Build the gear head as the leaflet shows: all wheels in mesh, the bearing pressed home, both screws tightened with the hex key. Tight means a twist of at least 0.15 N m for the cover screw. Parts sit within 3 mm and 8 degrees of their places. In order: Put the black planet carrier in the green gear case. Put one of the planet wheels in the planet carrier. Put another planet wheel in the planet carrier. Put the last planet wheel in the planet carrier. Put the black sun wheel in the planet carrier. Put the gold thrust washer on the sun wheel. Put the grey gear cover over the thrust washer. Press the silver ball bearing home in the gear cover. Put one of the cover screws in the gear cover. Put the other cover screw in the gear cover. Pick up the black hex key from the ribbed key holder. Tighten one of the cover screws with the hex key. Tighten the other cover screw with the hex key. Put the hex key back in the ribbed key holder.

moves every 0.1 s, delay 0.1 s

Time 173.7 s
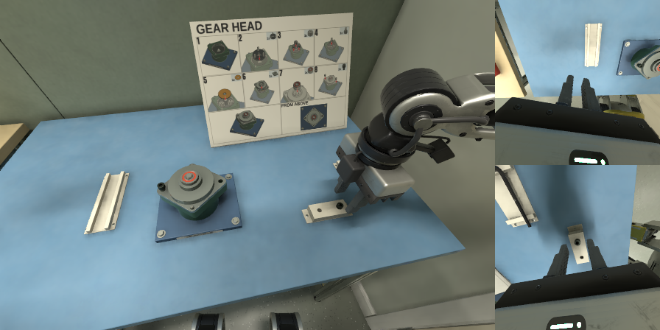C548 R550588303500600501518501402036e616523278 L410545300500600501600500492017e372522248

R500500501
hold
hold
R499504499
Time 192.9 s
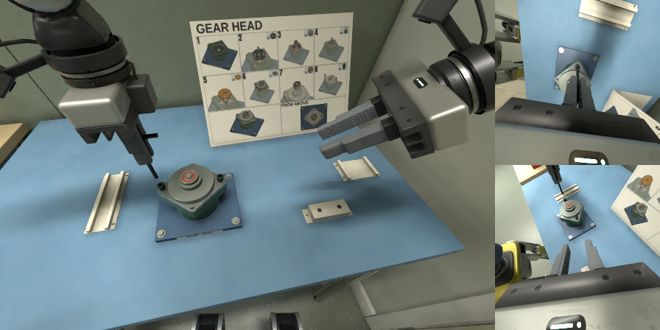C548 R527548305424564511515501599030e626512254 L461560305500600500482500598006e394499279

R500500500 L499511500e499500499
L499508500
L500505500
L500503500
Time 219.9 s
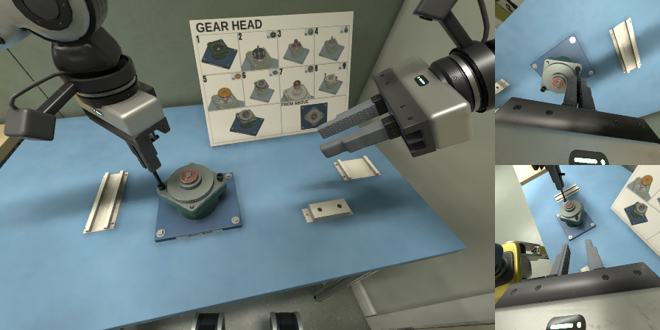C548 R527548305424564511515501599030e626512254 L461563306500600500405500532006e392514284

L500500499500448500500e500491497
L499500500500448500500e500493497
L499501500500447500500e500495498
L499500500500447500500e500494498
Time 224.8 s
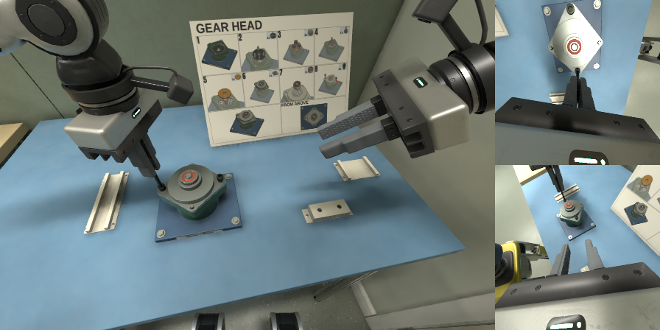C548 R527548305424564511515501599030e626512254 L460566305500600500465500406006e392509282

L500500500500553500500e500506502
L500500500500553500500e500506502
L501500500500553500500e501505502
L501500500500554500500e501505503
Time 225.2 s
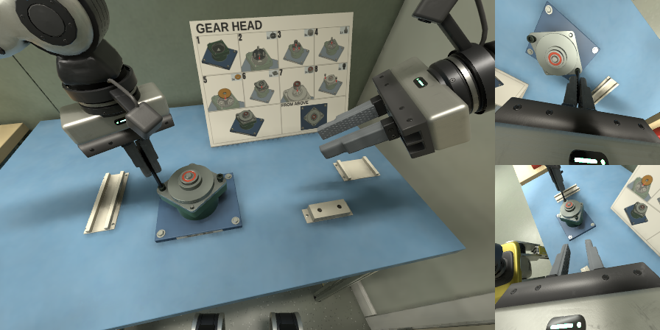C548 R527548305424564511515501599030e626512254 L460565306500600500408500461006e392511282

L501500500500554500500e501505503
L501500500500553500500e501505502
L501500500500553500500e501506502
L501500500500549500500e500505502
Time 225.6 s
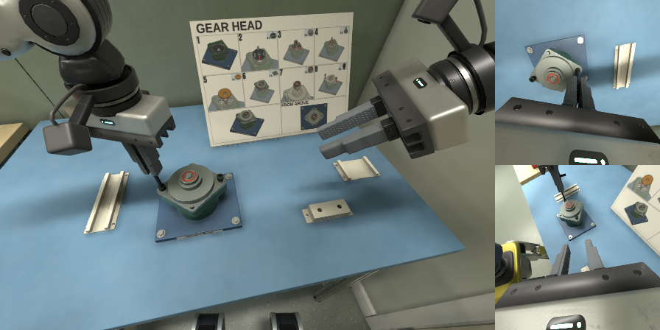C548 R527548305424564511515501599030e626512254 L461566306500600500409500541006e392514284

L501500500500530499500
L501500500500510499500
hold
hold
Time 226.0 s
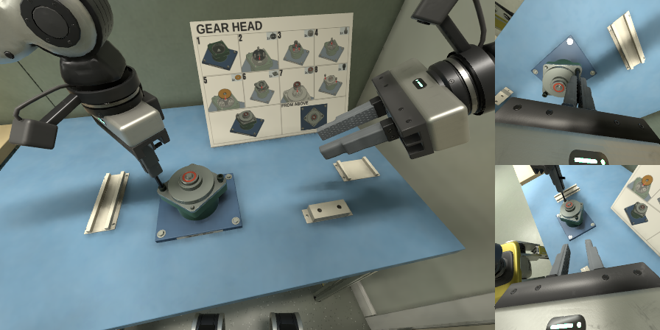C548 R527549305424564511515501599030e626513254 L461566306500600500423500564006e392515284

L501496499500498500500
L501493499500493500500
L501495499500475499500
L500498500500457499500
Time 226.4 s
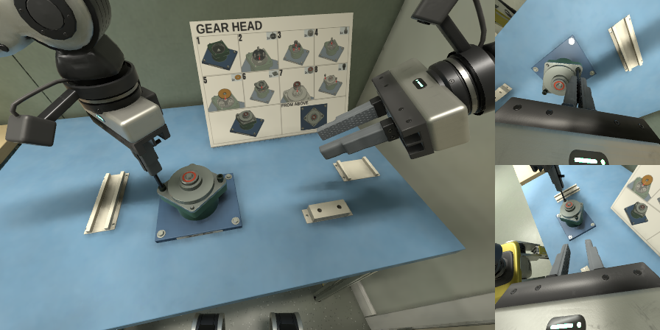C548 R527549305424564511515501599030e626513254 L461564305500600500413500549006e392514284

L498500501499449500500e500493497
L499500501499447500500e501491497
L500500500500447501500e501493498
L500500499500448501500e501494499
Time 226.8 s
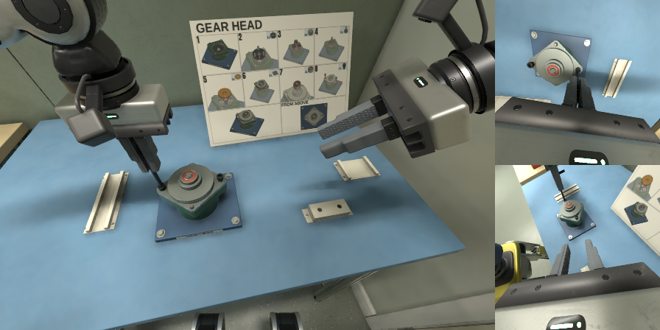C548 R527548305424564511515501599030e626512254 L460564306500600500404500472006e392510283

L499500499500448500500e500494498
L499499499500447500500e499494497
L499500500500447500500e500494497
L500500500500447500500e501494498
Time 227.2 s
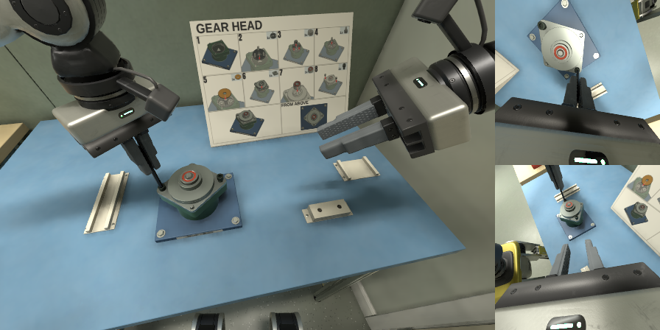C548 R527548305424564511515501599030e626512254 L460564305500600500464500407006e392508281

L500500500500447500500e501493498
L500500499500447500500e501493498
L500500499500447500500e501493498
L500500500500448500500e502493498
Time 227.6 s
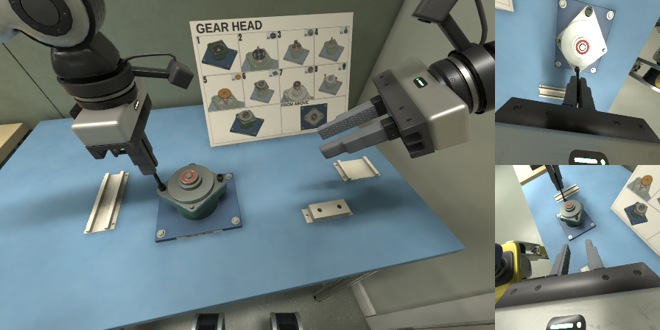C548 R527549305424564511515501599030e626512254 L460564305500600500534500406006e393505281

L500500500500448500500e502493498
L501500500500447500500e502493498
L501499500500447500500e502492497
L500499500500447500500e502492497
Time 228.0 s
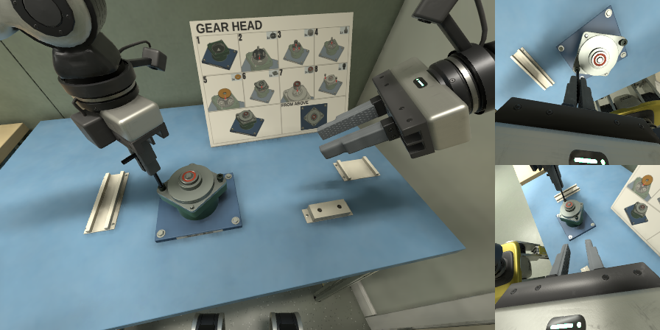C548 R527548305424564511515501599030e626512254 L461564304500600500591500459006e394501280

L500500500500447500500e502492497
L501500501500447500500e502492498
L501500501500447499500e502492497
L500500500500447499500e502491496
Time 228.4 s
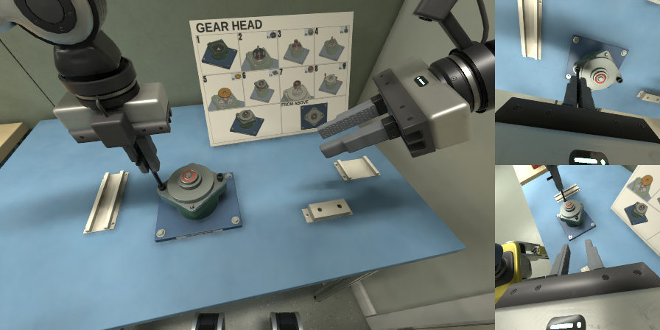C548 R527548305424564511515501599030e626512254 L461564305500600500588500548006e395498278

L500501499500448500500e503491497
L500500500500448500500e504491497
L500500501500447500500e504490497
L500500501500450500500e504491497
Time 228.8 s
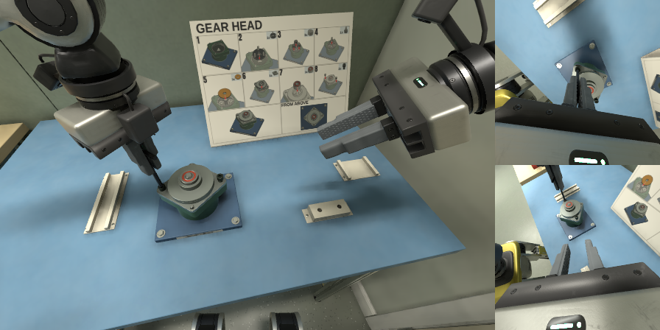C548 R527548305424564511515501599030e626512254 L461564305500600500536500593006e396494277

L500501500500470500500
L500503500500490500500
L499504500
L499504500
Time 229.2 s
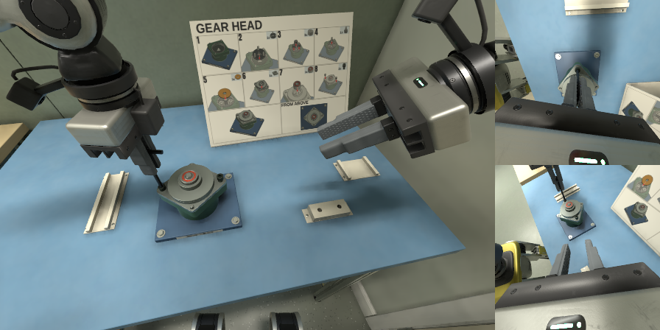C548 R527548305424564511515501599030e626512254 L461565305500600500509500600006e397493277

hold
L500501500
hold
hold
L500500500500521500500
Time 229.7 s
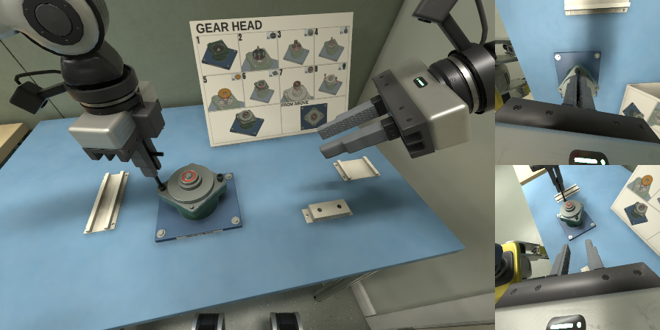C548 R527548305424564511515501599030e626512254 L461566305500600500509500600006e396493277

L500500500500543500500
L500500500500550500500e497508503
L500500500500550500500e497507502
L500500500500550500500e497508502
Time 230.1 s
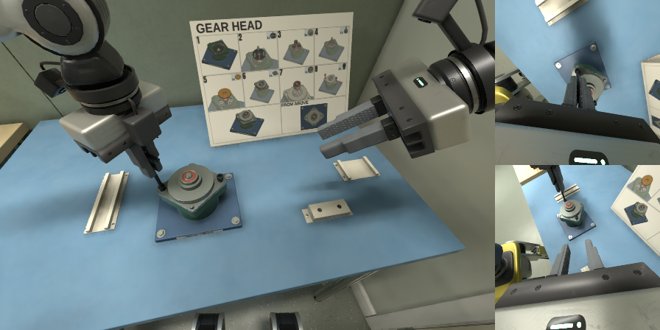C548 R527548305424564511515501599030e626512254 L461566305500600500565500576006e395497278

L499500500500550500500e497508502
L499500500500550500500e497508502
L499500500500550500500e497508502
L500500499500550500500e498508502
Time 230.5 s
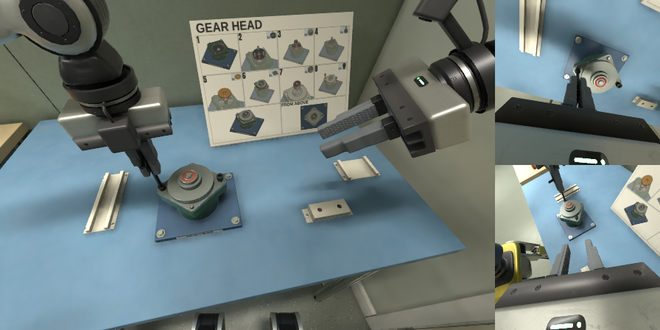C548 R527548305424564511515501599030e626512254 L461566305500600500600500500006e394500279

L500500499500550500500e498507502
L500500500500550500500e498507502
L499499500500550500500e498507502
L499499500500550500500e498507502
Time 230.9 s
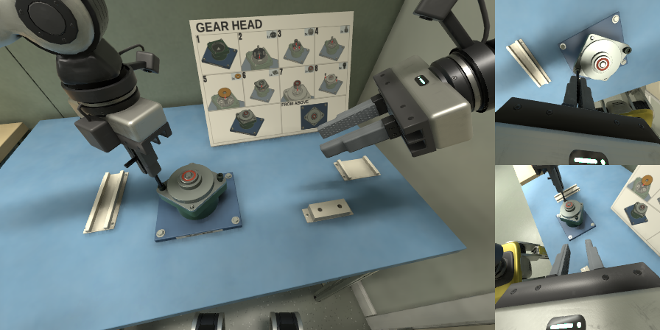C548 R527548305424564511515501599030e626512254 L460565305500600500578500438006e393503280

L499500500500550500500e498506502
L499500500500551501500e499506502
L500500500500551501500e500506503
L500500500500550501500e500506503
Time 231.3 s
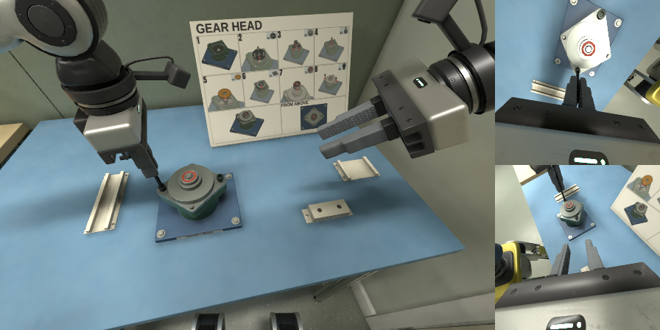C548 R527548305424564511515501599030e626512254 L460566305500600500502500400006e392506281

L500500500500550500500e500506502
L500500501499550500500e500506502
L501500501499550500500e500505503
L501500500500550500500e500505503
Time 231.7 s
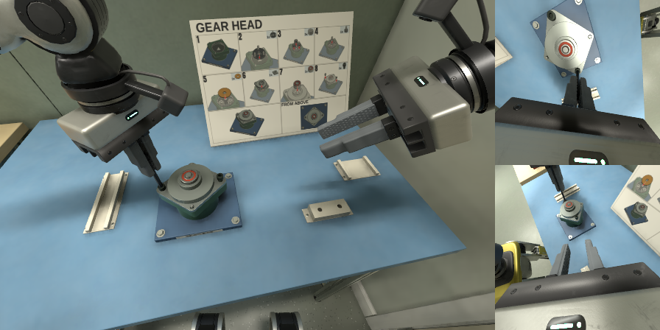C548 R527548305424564511515501599030e626512254 L460565306500600499439500420006e392509282

L501500500501551500500e499506502
L500501500500551500500e499506501
L500501500500548500500e499505501
L500501500500536499500e499504500
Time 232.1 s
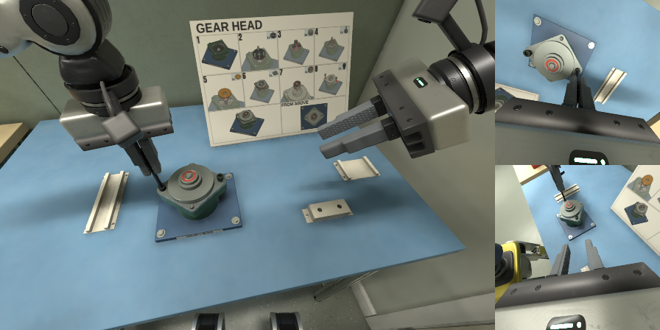C548 R527548305424564511515501599030e626512254 L460566306500600500401500486006e392511283

L500501500500524500500
L500501500500519500500
L500501500500518500500
L500501500500518500500
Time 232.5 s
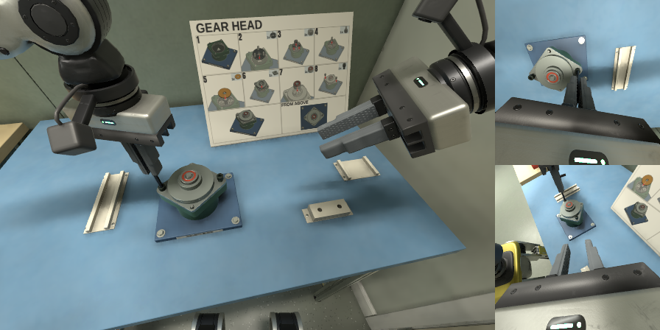C548 R527548305424564511515501599030e626512254 L460566306500600500403500524006e392513283

L500501500500518500500
L500501500500517500500
L500501500500517500500
L500501500500518500500
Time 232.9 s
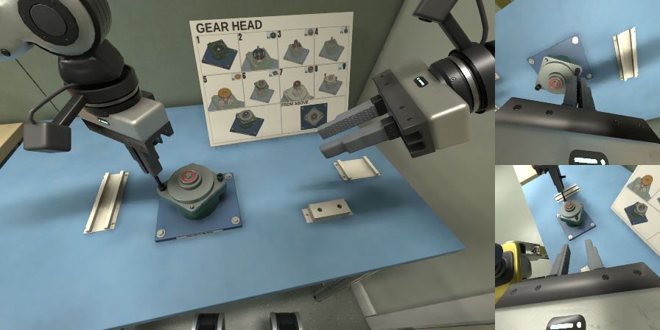C548 R527548305424564511515501599030e626512254 L461566306500600500415500552006e392514284

L500501500500518500500e500499500
L500500500500518500500
L500500500500518500500
L500500500500518500500
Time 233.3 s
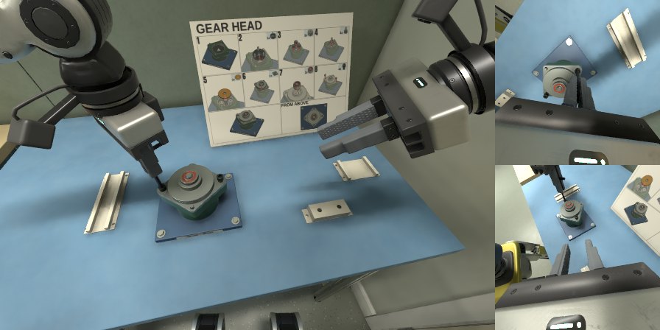C548 R527549305424564511515501599030e626512254 L461566306500600500433500574006e392514284

L500500500500516500500
L500500500500510500500
hold
hold
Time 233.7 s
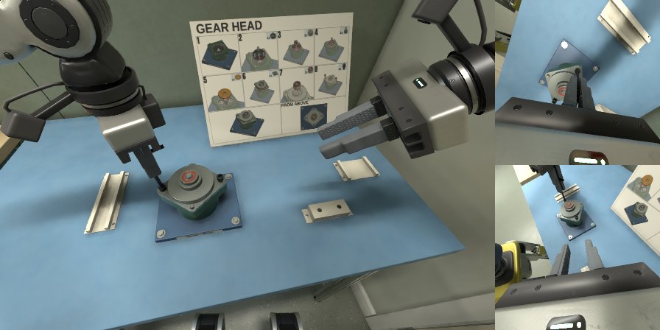C548 R527549305424564511515501599030e626512254 L461566306500600500446500584006e392515284

L500496500500498500500
L501494500500493500500
L500495500500475500500
L500499501500457500500e501493498
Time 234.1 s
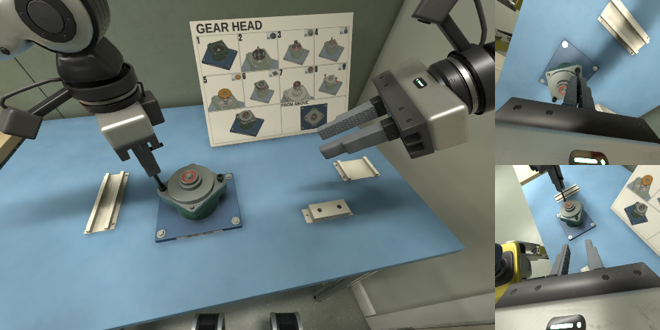C548 R527548305424564511515501599030e626512254 L461564306500600500431500573006e392514284

L499500501500450500500e501491497
L499500500500449500500e500493498
L499500499500448500500e500494498
L499500499500448500500e500495498
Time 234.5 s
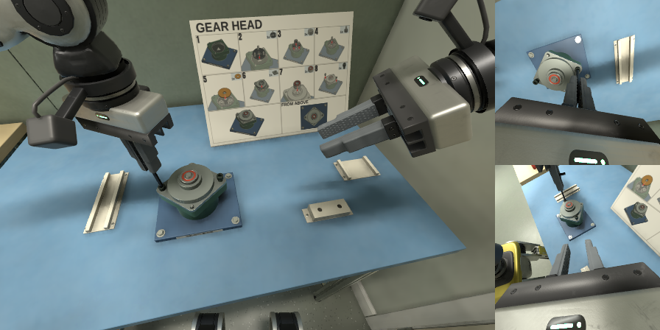C548 R527548305424564511515501599030e626512254 L460565306500600500400500503006e392511283

L500500500500448500500e501495498
L501500500500448500500e501494498
L500500500500448500500e501494499
L500499500500449500500e501493499
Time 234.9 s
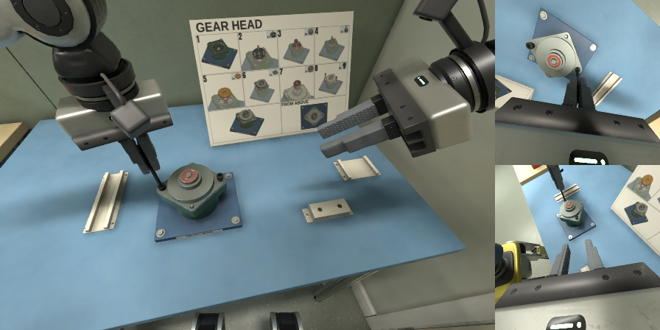C548 R527548305424564511515501599030e626512254 L460564306500600500422500438006e392508282

L500500500500449500500e501493498
L500500499500448500500e500494497
L499499499500448500500e500494497
L499500500500448500500e500493497
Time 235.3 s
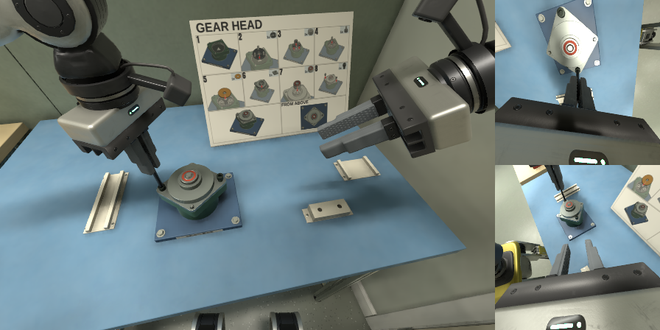C548 R527548305424564511515501599030e626512254 L460564305500600500489500401006e393505281

L500500500500448500500e501493498
L501500500500452500500e501494498
L501502500500470499500e501497499
L500504500
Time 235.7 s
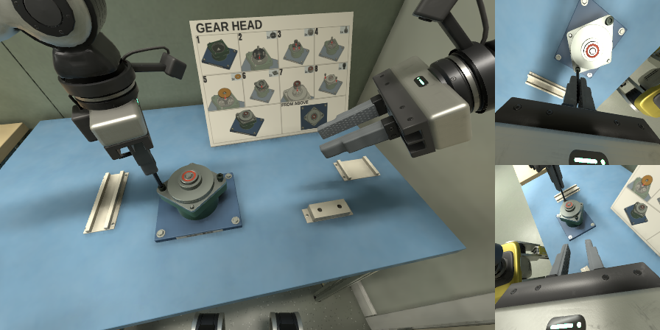C548 R527548305424564511515501599030e626512254 L460564305500600500558500419006e393503280

L500504500
L500505500
hold
hold
L498504499
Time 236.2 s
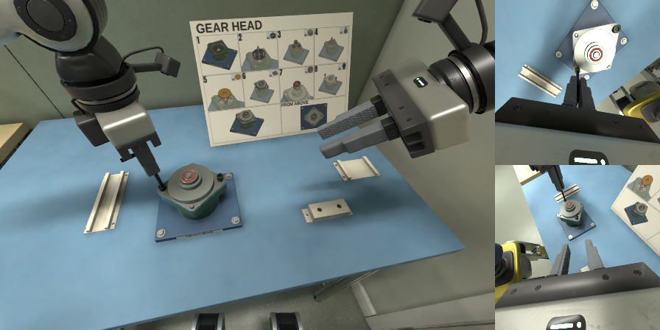C548 R527548305424564511515501599030e626512254 L460565305500600501561500421006e393503280

L497503498
L497503498499500501500
hold
L499502500
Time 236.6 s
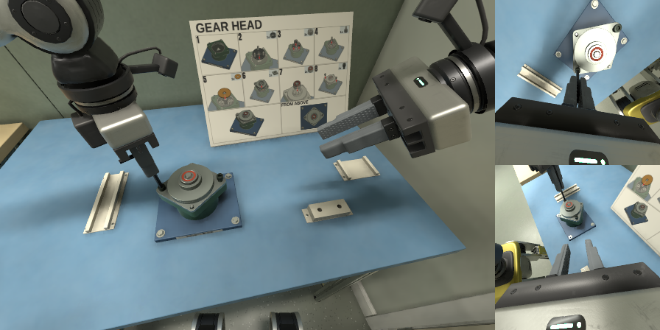C548 R527548305424564511515501599030e626512254 L460565305501600501562500421006e392503279

L500502501
hold
L500501500
hold
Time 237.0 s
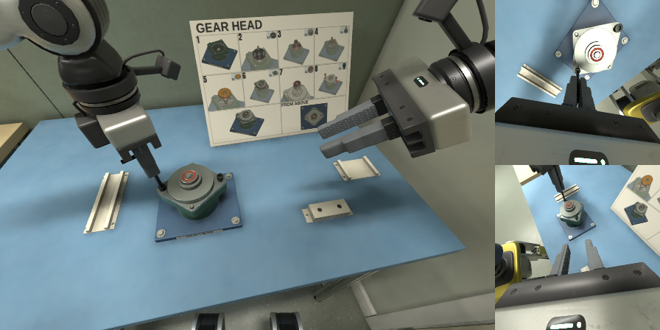C548 R527548305424564511515501599030e626512254 L460566305500600500561500421006e393504280

hold
L500500500500508500500
L500500500500516500500
L500500500500518500500
L500500500500518500500
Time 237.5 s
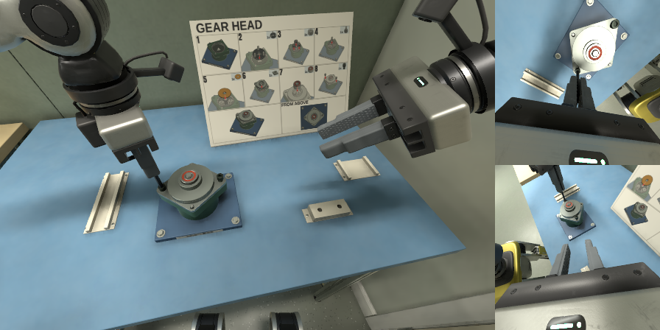C548 R527548305424564511515501599030e626512254 L460566305500600500545500411006e393505281

L500500500500518500500
L500500500500500500500
hold
hold
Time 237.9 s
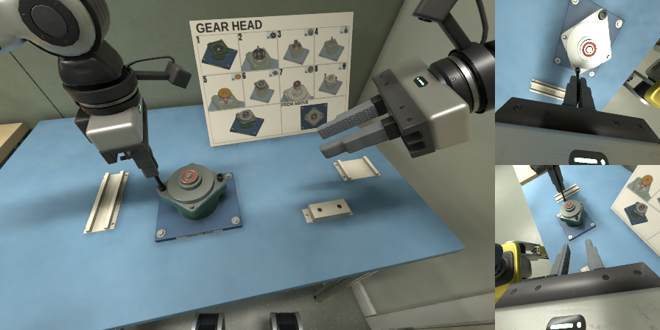C548 R527548305424564511515501599030e626512254 L460566305500600500539500408006e393505281

hold
hold
L500500500500501500500
L500500500500507500500
L500500500500513500500
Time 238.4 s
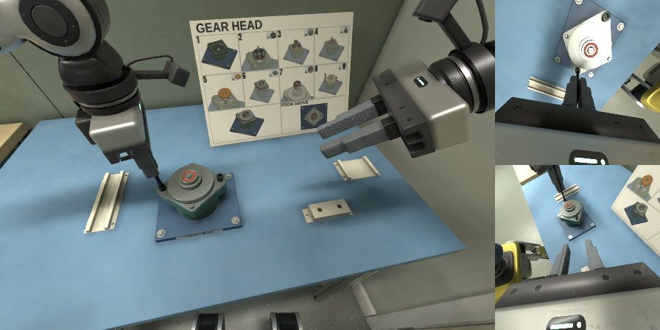C548 R527548305424564511515501599030e626512254 L460566305500600500532500405006e393506281

L500500500500515500500
L500501500500516500500
L500501500500514500500
L500501500500511500500
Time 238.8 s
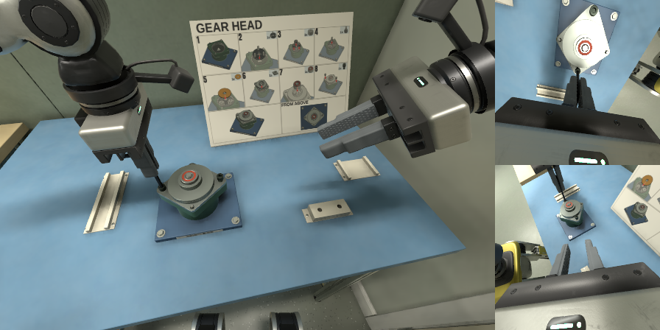C548 R527548305424564511515501599030e626512254 L460566305500600500514500401006e392507281

hold
hold
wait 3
L500501500499499500500
L500501500499496500500e501496499
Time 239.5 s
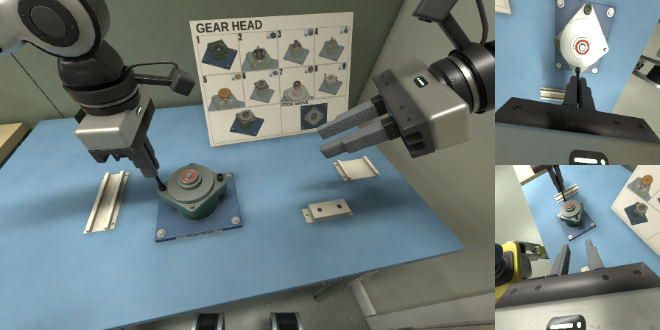C548 R527548305424564511515501599030e626512254 L460566305500600500510500401006e392507281

L500501499500491500500
L500500499500488500500
L500500499500490500500
L500497499500493500500
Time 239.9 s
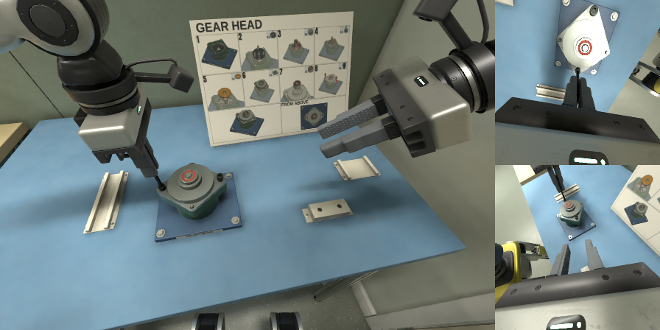C548 R527548305424564511515501599030e626512254 L460566305500600500523500403006e392505281

L500491500499495500500
L501485501499495500500
L505480501500487500500
L509477501500475500500
